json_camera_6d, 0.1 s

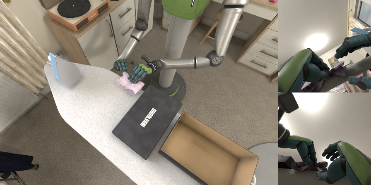R -77 -123 866, 31 74 -59, -2 -62 -79, 45, tips 15 17 124, 21 77 126, 4 77 125, -13 77 122, -27 80 110. L -47 -80 819, -70 71 -8, 18 29 94, 0, tips 14 -38 126, 20 -51 126, 3 -49 126, -12 -47 122, -28 -49 109. Camera 1588, -2 -46 -89
{"right": {"position": [-0.077, -0.123, 0.866], "rotation": [0.950, -0.255, 0.183, -0.015, -0.619, -0.785], "gripper": 0.045, "thumb": [0.015, 0.017, 0.124], "index": [0.021, 0.077, 0.126], "middle": [0.004, 0.077, 0.125], "ring": [-0.013, 0.077, 0.122], "little": [-0.027, 0.080, 0.110]}, "left": {"position": [-0.047, -0.080, 0.819], "rotation": [-0.690, -0.645, 0.330, 0.180, 0.288, 0.940], "gripper": 0.000, "thumb": [0.014, -0.038, 0.126], "index": [0.020, -0.051, 0.126], "middle": [0.003, -0.049, 0.126], "ring": [-0.012, -0.047, 0.122], "little": [-0.028, -0.049, 0.109]}}

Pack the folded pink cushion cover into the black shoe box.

{"right": {"position": [-0.073, -0.111, 0.856], "rotation": [0.950, -0.254, 0.182, -0.015, -0.619, -0.786], "gripper": 0.041, "thumb": [0.015, 0.019, 0.124], "index": [0.021, 0.074, 0.126], "middle": [0.004, 0.074, 0.125], "ring": [-0.013, 0.075, 0.122], "little": [-0.027, 0.077, 0.110]}, "left": {"position": [-0.047, -0.080, 0.819], "rotation": [-0.689, -0.646, 0.328, 0.179, 0.286, 0.941], "gripper": 0.000, "thumb": [0.017, -0.058, 0.119], "index": [0.020, -0.039, 0.122], "middle": [0.004, -0.043, 0.124], "ring": [-0.012, -0.048, 0.122], "little": [-0.028, -0.049, 0.109]}}
